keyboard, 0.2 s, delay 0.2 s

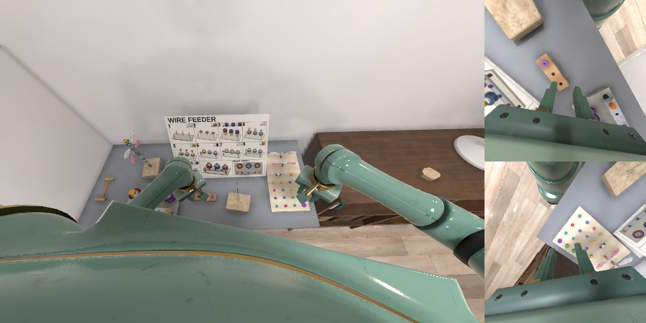R 218 529 186, 0 100 0, -80 0 60, 36. L -192 639 222, 0 100 0, -77 0 -64, 31. Base. Head 12 59. Camera 722, 0 86 52, 100 0 0

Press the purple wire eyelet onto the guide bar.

R> x1 L> d15 f14 w4 e1
